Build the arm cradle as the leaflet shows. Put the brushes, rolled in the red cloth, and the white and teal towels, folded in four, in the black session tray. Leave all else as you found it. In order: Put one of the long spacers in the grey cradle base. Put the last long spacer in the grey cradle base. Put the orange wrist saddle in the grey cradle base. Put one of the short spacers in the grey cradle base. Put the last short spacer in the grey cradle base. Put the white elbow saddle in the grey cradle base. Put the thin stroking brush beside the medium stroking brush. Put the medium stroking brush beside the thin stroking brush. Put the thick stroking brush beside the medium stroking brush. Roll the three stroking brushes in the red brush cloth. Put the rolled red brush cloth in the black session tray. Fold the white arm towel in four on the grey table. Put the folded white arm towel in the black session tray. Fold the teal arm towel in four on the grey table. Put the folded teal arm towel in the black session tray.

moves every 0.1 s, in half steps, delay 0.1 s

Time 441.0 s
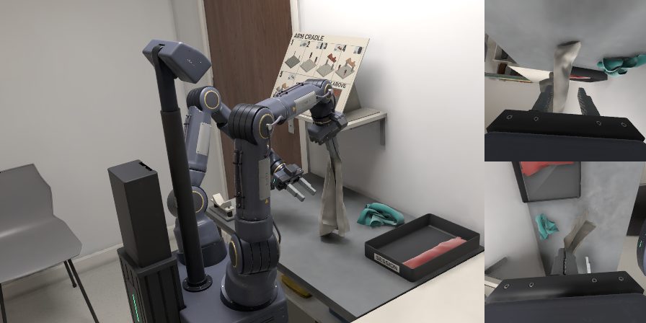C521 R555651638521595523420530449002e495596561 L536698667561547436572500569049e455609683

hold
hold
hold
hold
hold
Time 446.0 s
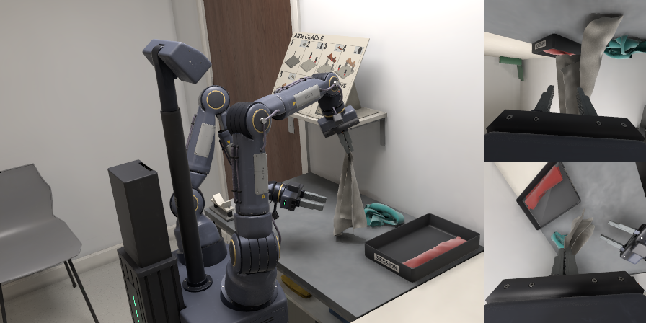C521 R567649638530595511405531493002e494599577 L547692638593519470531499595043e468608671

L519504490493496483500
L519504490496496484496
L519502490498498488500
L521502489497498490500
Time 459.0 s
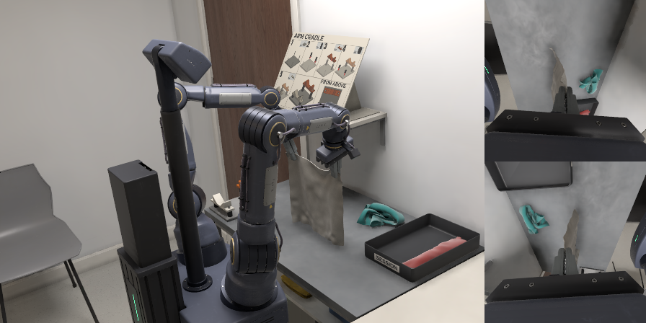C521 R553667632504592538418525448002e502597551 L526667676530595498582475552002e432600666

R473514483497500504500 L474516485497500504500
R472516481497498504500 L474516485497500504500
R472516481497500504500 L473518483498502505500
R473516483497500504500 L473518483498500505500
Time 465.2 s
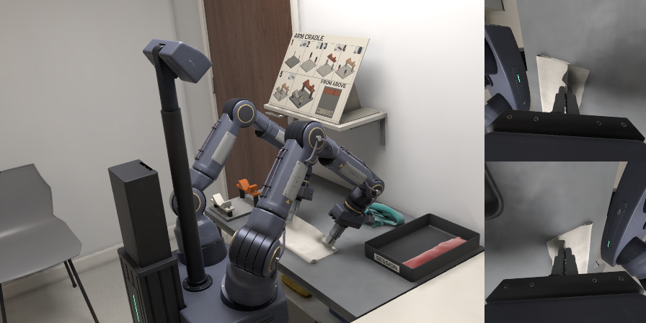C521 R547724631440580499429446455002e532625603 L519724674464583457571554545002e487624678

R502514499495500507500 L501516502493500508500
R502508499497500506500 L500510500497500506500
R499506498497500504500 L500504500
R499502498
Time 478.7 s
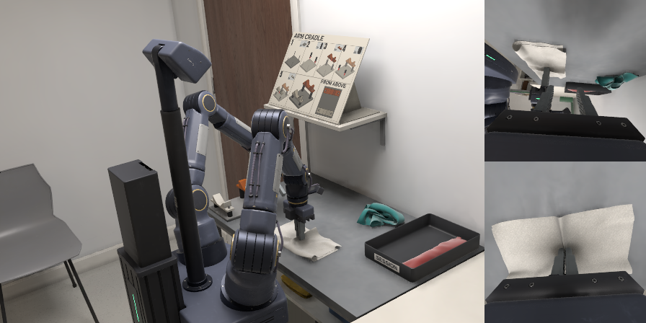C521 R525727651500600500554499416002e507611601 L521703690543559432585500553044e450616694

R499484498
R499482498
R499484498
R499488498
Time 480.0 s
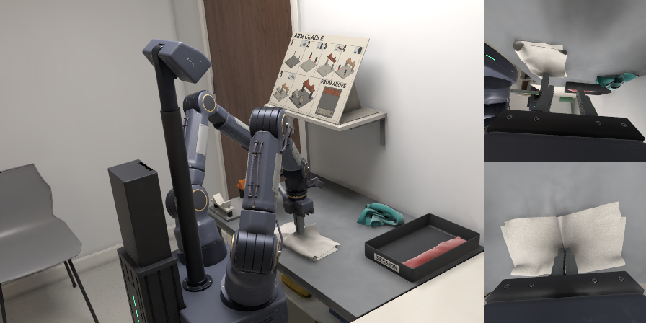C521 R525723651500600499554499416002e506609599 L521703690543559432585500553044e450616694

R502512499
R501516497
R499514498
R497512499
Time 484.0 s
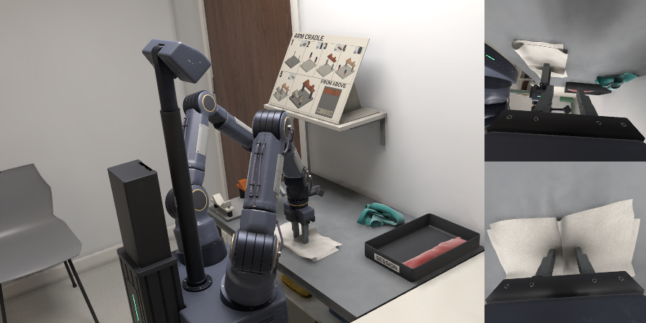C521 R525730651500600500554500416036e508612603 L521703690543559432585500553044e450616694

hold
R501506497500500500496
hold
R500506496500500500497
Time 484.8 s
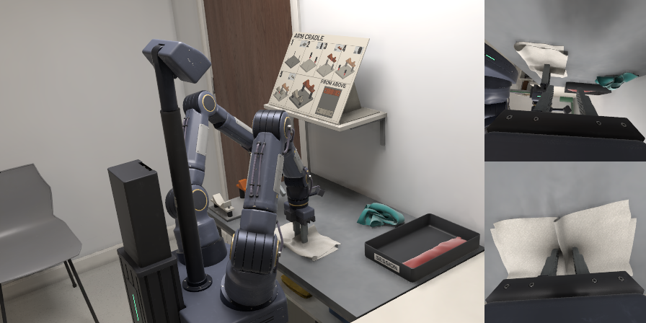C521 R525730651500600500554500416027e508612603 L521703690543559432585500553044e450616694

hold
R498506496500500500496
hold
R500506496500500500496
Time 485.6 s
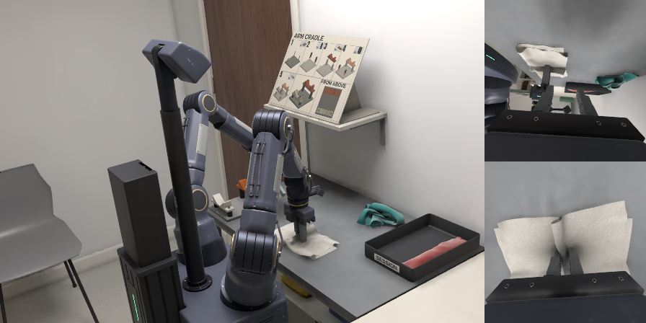C521 R526730651500600500554500416014e508612603 L521703690543559432585500553044e450616694

hold
R499506498498500501497
hold
R500506496500500500497
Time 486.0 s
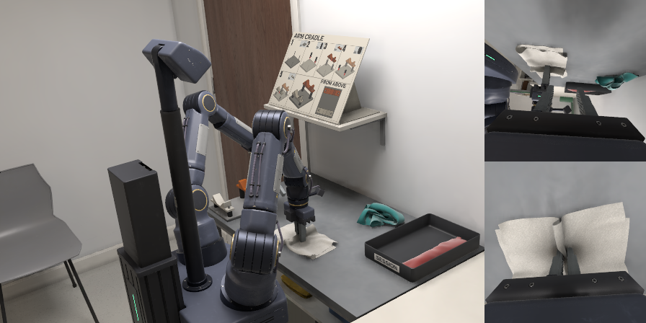C521 R525730651500600500554500416007e508613603 L521703690543559432585500553044e450616694

hold
R500506496500500500503
R500506496500500500495
hold
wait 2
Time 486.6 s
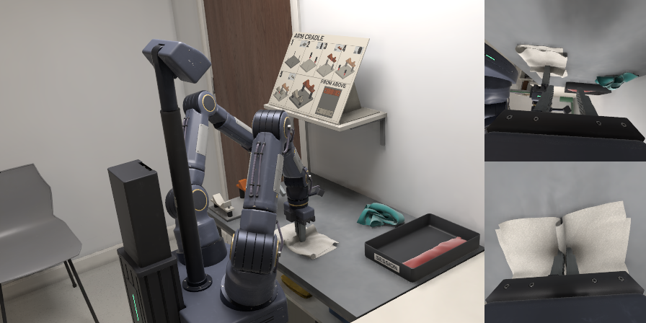C521 R525730651500600500554500416003e508612603 L521703690543559432585500553044e450616694

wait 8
R500504496
R500502496
R500498496
R500494496
R500486496
R499478498
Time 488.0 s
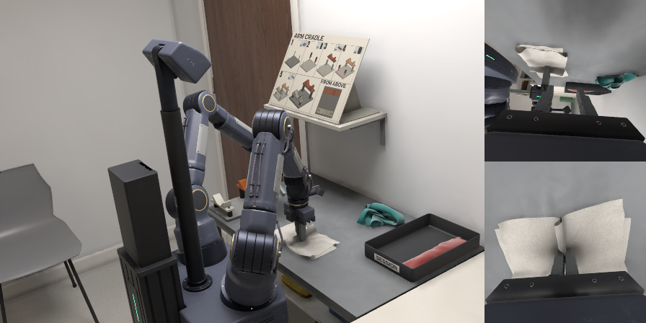C521 R526729651500600500554500416003e508612602 L522703690543559432585500553044e450616694

R500476500
R502474499
R502476499
R502478499
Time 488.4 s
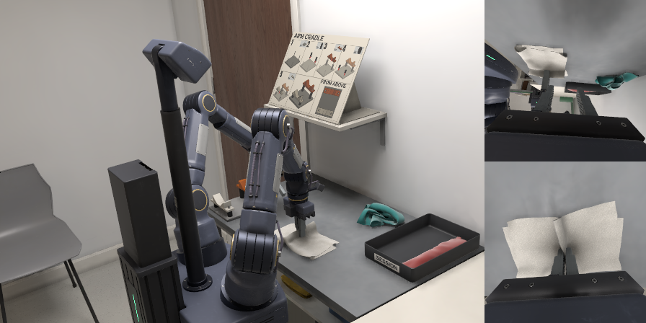C521 R526724651500600500554500416003e507610599 L521703690543559432585500553044e450616694

R502478499
R501478497
R501480497
R501480497e493496495
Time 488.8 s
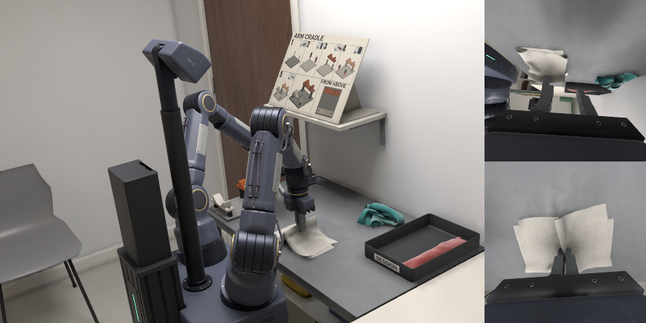C521 R526720651500600500554500416003e507608596 L521703690543559432585500553044e450616694

R501482497
R499486498
R499492498
R499496498
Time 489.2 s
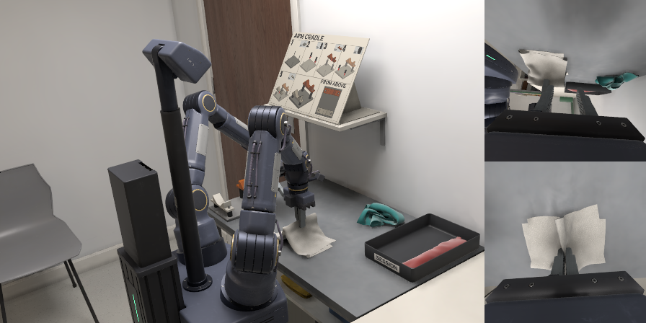C521 R526717651500600500554500416003e505607595 L521703690543559432585500553044e450616694

hold
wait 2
R499496498
R499492498
R501486497
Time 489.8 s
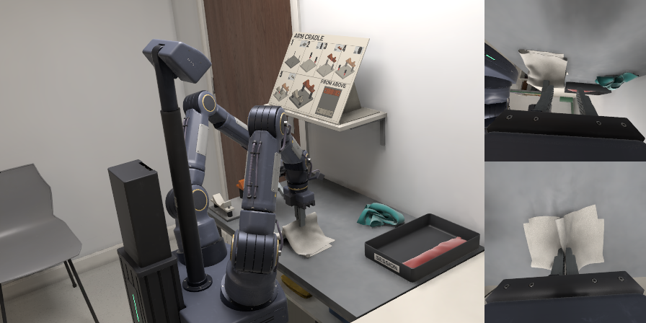C521 R526715651500600500554500416003e505607594 L521703690543559432585500553044e450616694

R501480497
R501472497
R501468497
R501466497
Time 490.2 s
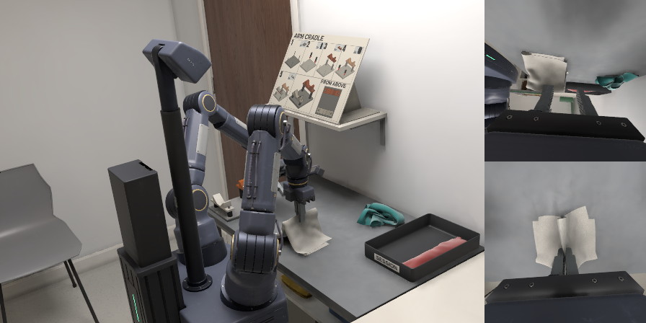C521 R526710651500600500554500416003e505605591 L521703690543559432585500553044e450616694

R503464496
R504464495
R506468494
R512472493
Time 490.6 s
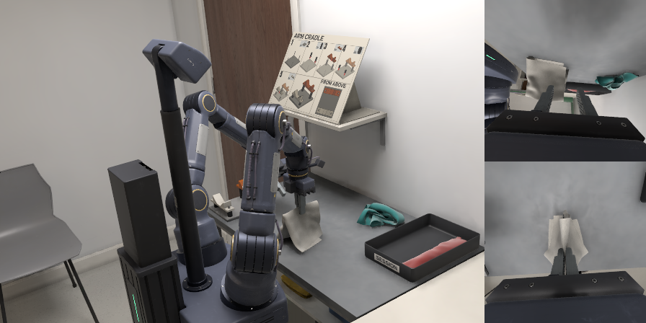C521 R527703651500600500554500416003e504603588 L521703690543559432585500553044e450616694

R517474493
R521476493
R524478494
R528484494
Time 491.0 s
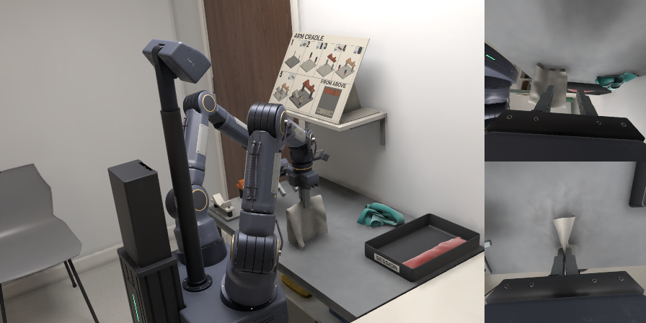C521 R532697650500600500554500416003e506603585 L521703690543559432585500553044e450616694

R530488493
R531488490
R530488488
R529490487
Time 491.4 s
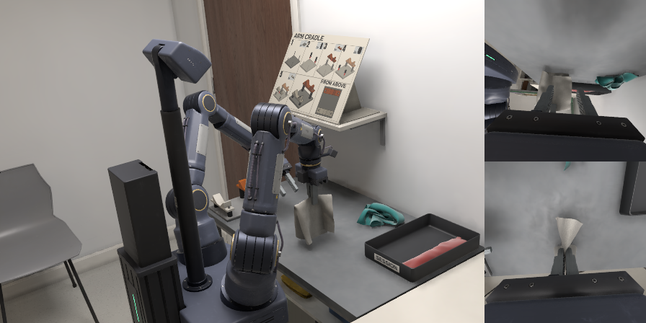C521 R539695648500600500554500416003e508603584 L522703690543559432585500553044e450616694

R532492487
R533494489
R532494487
R534496486
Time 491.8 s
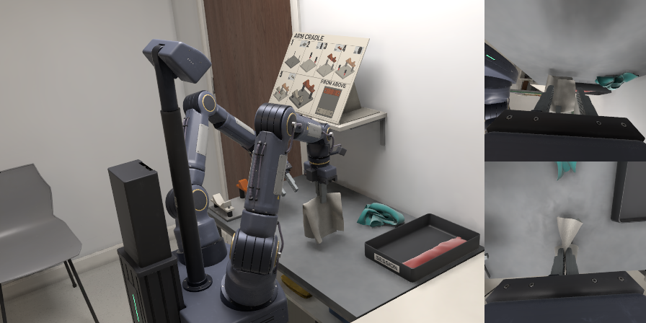C521 R546694646500600500554500416003e511604583 L522703690543559432585500553044e450616694

R534498486
R533502485
R531502486
R532498487
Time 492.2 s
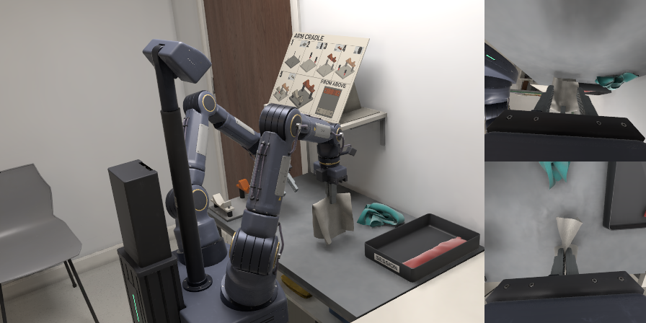C521 R553694644500600500554500416003e514604583 L522703690543559432585500553044e450616694

R532496487500502500500
R532498487
R532498487
R527498490
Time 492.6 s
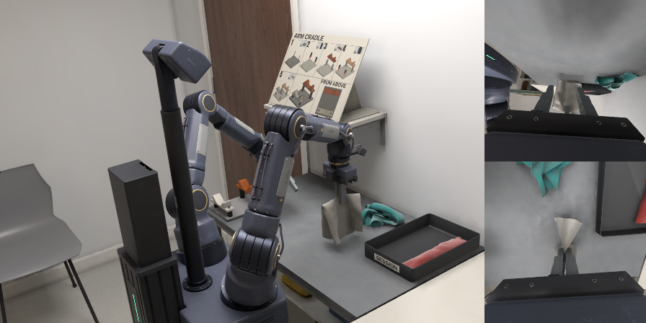C521 R561694641500600500553500415003e517605583 L522703690543559432585500553044e450616694

R520498491
R512498493
R506498494
R503498496
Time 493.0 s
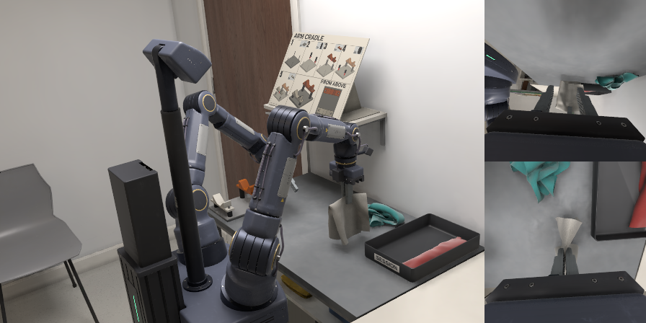C521 R564694640500600500553500415003e519606583 L522703690543559432585500553044e450616694

hold
hold
hold
hold
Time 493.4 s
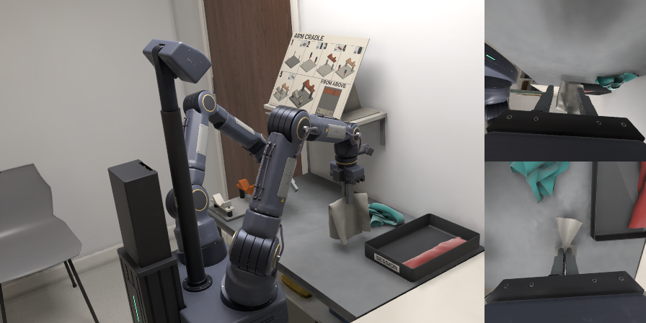C521 R564694640500600500553500415003e519606583 L522703690543559432585500553044e450616694

hold
hold
hold
hold
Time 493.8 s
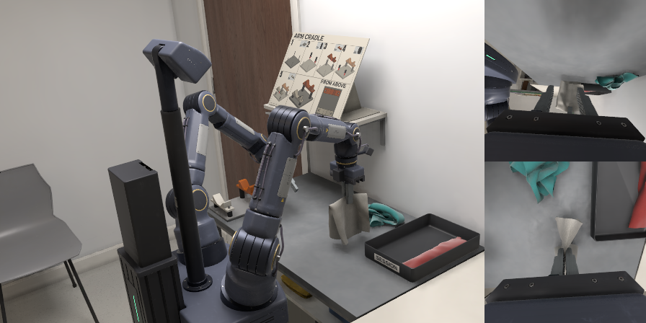C521 R564694640500600500553500415003e519606583 L522703690543559432585500553044e450616694

hold
hold
R503500496
R505500497
R510500497
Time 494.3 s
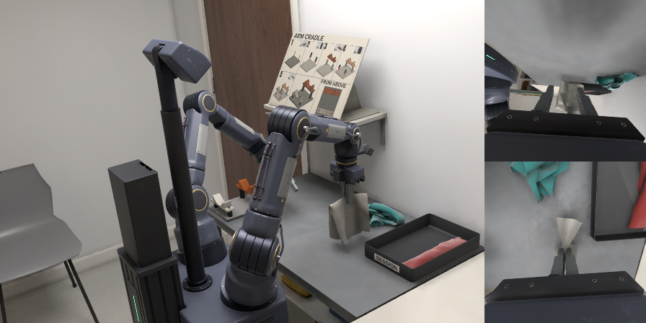C521 R565694640500600500553500415003e519606583 L522703690543559432585500553044e450616694

R515498494
R521498493
R524498494
R527498492
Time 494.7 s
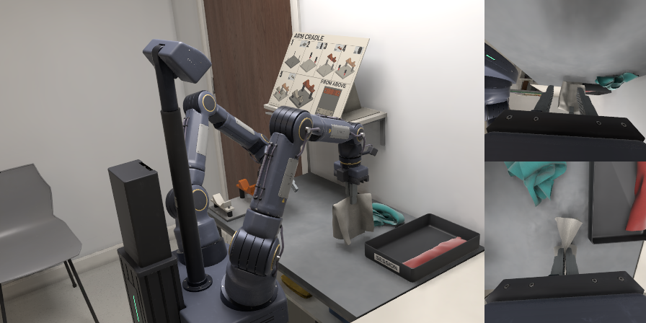C521 R568694639500600500553500415003e521607583 L522703690543559432585500553044e450616694

R529498491
R529498491
R531500490
R528500489
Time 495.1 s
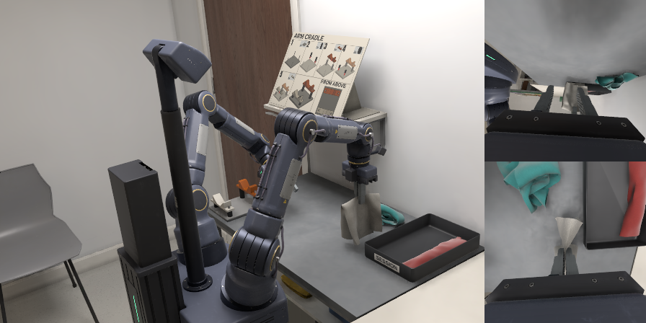C521 R575694638500600500553500415003e525609584 L522703690543559432585500553044e450616694

R528500489
R525498487502500499500
R524498485503500501500
R522498481504500503500
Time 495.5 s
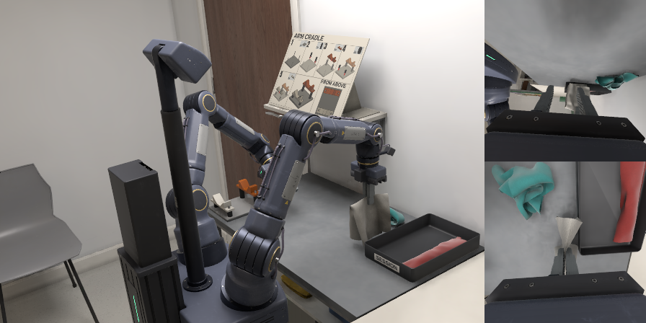C521 R581694636500600501553500415003e528611584 L522703690543559432585500553044e450616694

R522500477504500503500
R520498478505500502500
R519498476505500502500
R519502476504500503500
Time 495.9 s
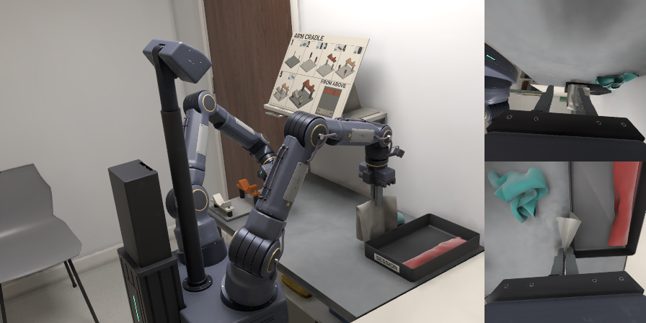C521 R586694631498600504553504415003e530611581 L522703690543559432585500553044e450616694

R519504476505500504500
R515506478506500503500
R514508479507500505500
R514512479507500505500
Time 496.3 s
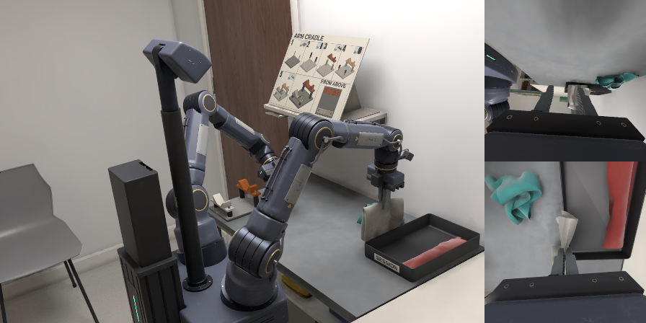C521 R590695627495600508553509416003e534612577 L522703690543559432585500553044e450616694

R515514478509500504500
R516514480509500504500
R516514480509500504500
R515514481510500506500
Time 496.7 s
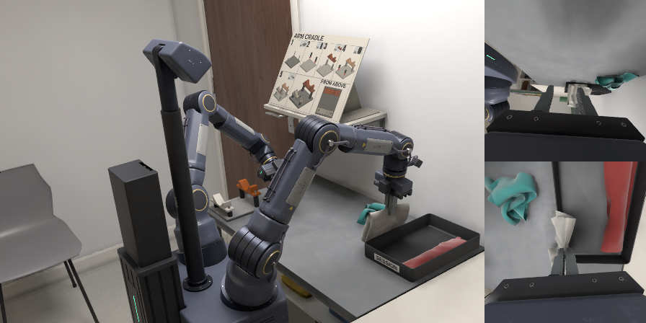C521 R594698622492599514553516417003e537614574 L522703690543559432585500553044e450616694

R512512480510500506500
R512514480510500506500
R512516480510500506500
R512516480507500505500
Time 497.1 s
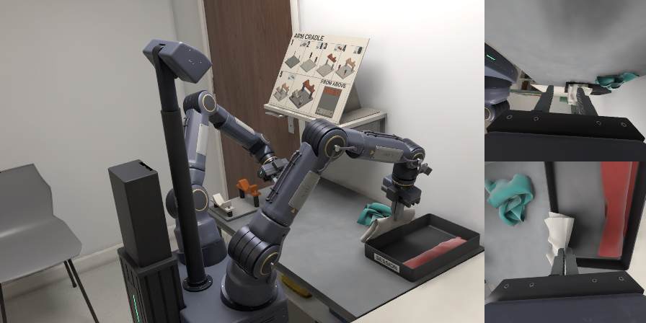C521 R597702618487597521552525418003e541616571 L522703690543559432585500553044e450616694

R510516481507500505500
R510518481510500506500
R512518480510500506500
R513518482510500506500
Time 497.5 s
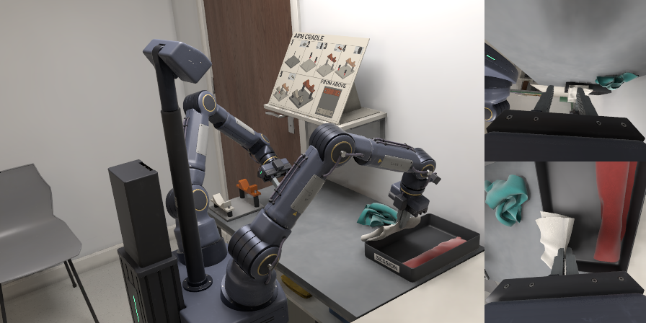C521 R600706614483595527550532420003e546619568 L522703690543559432585500553044e450616694

R509516484510500506500
R511516483509500504500
R511516483509500504500
R509518484509500504500e519518497
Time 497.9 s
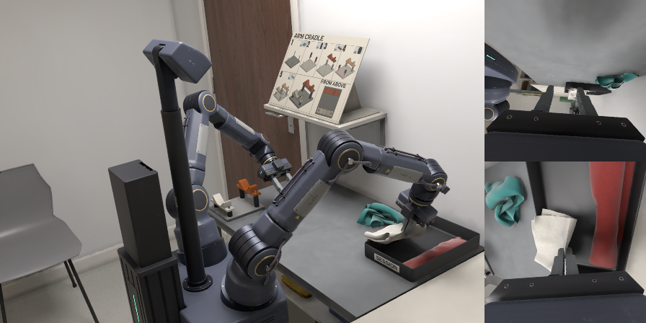C521 R603710611479592534549540423003e550623564 L522703690543559432585500553044e450616694

R509518484510502506500
R508518482508500507500
R510520481507500505500
R508524485509500504500
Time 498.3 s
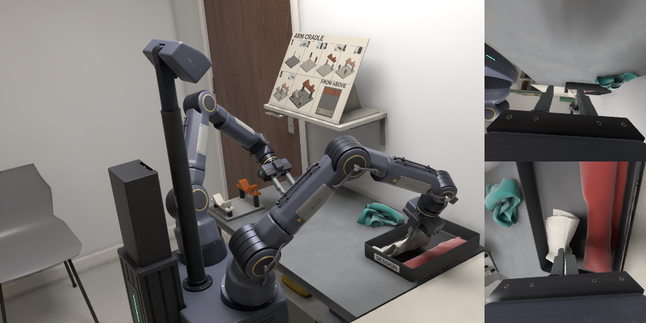C521 R605714607475588540547547425003e554627563 L522703690543559432585500553044e450616694

R504526486509500504500
R505524488507500505500
R506522490506500503500
R502518492505500502500
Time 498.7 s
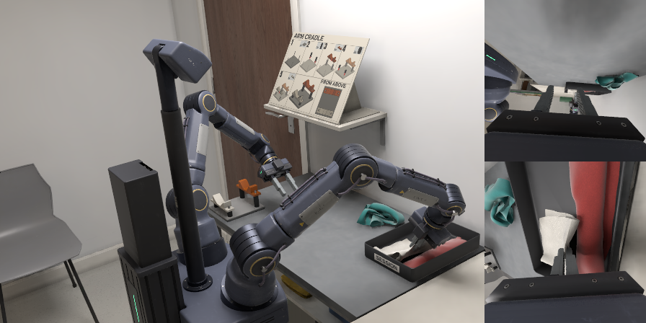C521 R607720604472585545545553428003e558632560 L522703690543559432585500553044e450616694

R501516493504500503500
R502512495504500503500
R501506497
R499500498
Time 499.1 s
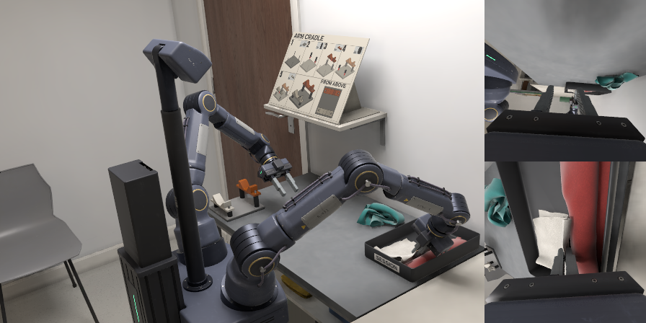C521 R608724603470583547544556430003e560634559 L522703690543559432585500553044e450616694

hold
hold
R499500498 L501498497
R499502498 L505498497
R499504498501500502500 L512500496500498500500
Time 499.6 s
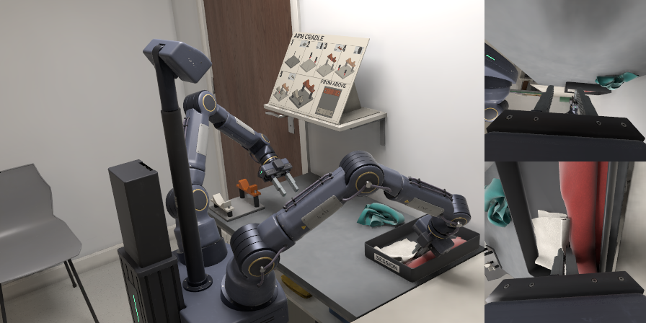C521 R608724603471583547545556430003e560635559 L522703689543559432585500553044e450616694

R499506498 L515504494500496500500
R499506498503500501500 L522504490498496501500
R500504500503500501514 L527504488497496499500
R500500500501500502506 L530506488499494498500
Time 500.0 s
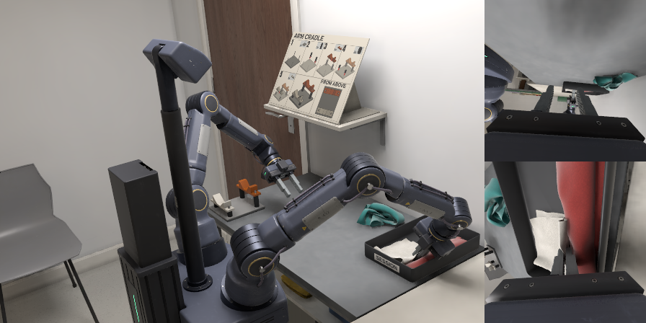C521 R608725603469582548544557431003e561636559 L527704688545558432583501556044e453617695

R500498500500500500512 L532510487498492501500
R497498499 L534510486498492501500
R497496499 L535510488498492501500
L531510490498490501500
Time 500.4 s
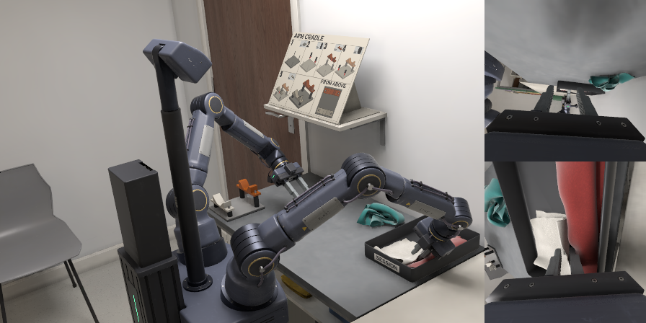C521 R608725603469582548544557431015e561636559 L534706685548558434580502560044e456618695

L530510488498490501500
R499496498 L530510488497490499500
R501494497 L534510491497488499500
R503492494 L532508492496488502500
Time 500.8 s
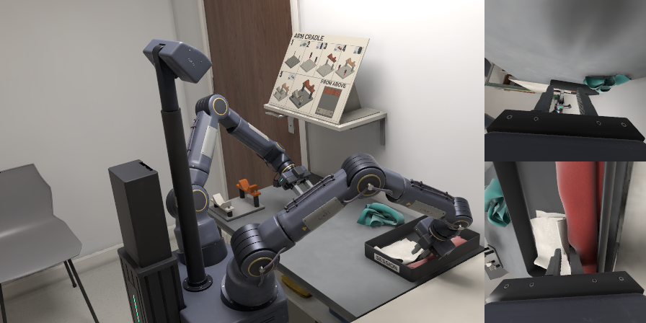C521 R608725603469582548544557431015e561636559 L543709683553557437574504567044e461621696

R503488489 L531508490496488502500
R504484486 L530506488498488501500
R505478484500500500504 L528506489498488501503
R505476484496500497500 L526506493496486500500
